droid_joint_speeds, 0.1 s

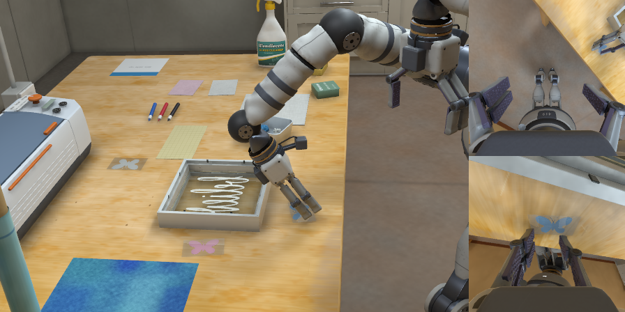R joints 144 4 -17 80 25 -77 2, 393 -255 31, -43 33 -84, -52 -85 -6, 46. L joints 155 10 89 82 131 102 -105, 343 -1 308, 0 0 -100, 0 -100 0, 120. Torso joints 380. Camera 1111 598 773, -47 -74 -48, -82 57 -8

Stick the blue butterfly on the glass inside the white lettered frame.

[-0.09, -0.02, 0.04, -0.10, 0.02, 0.00, 0.05, 0.62, -0.01, 0.00, 0.00, -0.01, 0.00, 0.00, -0.01, 0.00, 0.000]
